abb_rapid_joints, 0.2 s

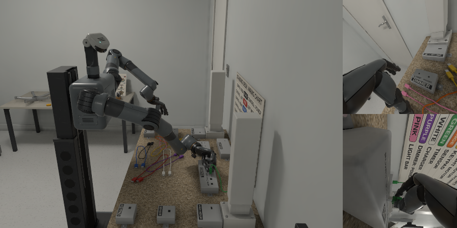R joints 76 12 -123 57 39 -96 83, 661 -166 68, 2 -90 -44, 95 -12 29, 0, tips 17 35 124, 24 56 125, 6 45 64, -14 43 57. L joints 59 122 -85 138 -132 58 -69, 370 412 148, 10 -6 -99, -56 -83 -1, 96, tips 17 13 122, 29 -106 123, 6 -107 125, -18 -107 121. Torso joints 649. Base. Camera 497 -1399 808, -3 94 -34, 100 3 0
T_ROB_R: MoveAbsJ [76.4,11.6,-122.8,57.3,39.2,-95.9,82.5], vmax, fine, tool0;
T_ROB_R: g_MoveTo 0.0;
T_ROB_R: Set_thumb [17.1,35.2,123.9];
T_ROB_R: Set_index [24.2,55.6,125.2];
T_ROB_R: Set_middle [5.6,45.3,63.6];
T_ROB_R: Set_ring [-13.6,43.2,56.8];
T_ROB_L: MoveAbsJ [59.3,122.2,-84.8,137.9,-132.1,57.7,-68.7], vmax, fine, tool0;
T_ROB_L: g_MoveTo 96.0;
T_ROB_L: Set_thumb [16.8,12.6,122.0];
T_ROB_L: Set_index [29.1,-106.0,123.5];
T_ROB_L: Set_middle [5.6,-106.9,124.6];
T_ROB_L: Set_ring [-18.0,-107.0,121.0];
Set_torso [648.7];
Set_base [0.0,0.0,0.0];

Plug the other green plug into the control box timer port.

T_ROB_R: MoveAbsJ [76.0,11.0,-123.0,56.3,39.2,-95.6,82.3], vmax, fine, tool0;
T_ROB_R: g_MoveTo 0.1;
T_ROB_R: Set_thumb [28.1,72.4,104.8];
T_ROB_R: Set_index [22.2,19.3,102.1];
T_ROB_R: Set_middle [5.6,44.6,63.8];
T_ROB_R: Set_ring [-13.5,43.2,56.7];
T_ROB_L: MoveAbsJ [59.3,122.1,-84.8,137.9,-132.1,57.8,-68.7], vmax, fine, tool0;
Set_base [0.1,0.0,0.0];
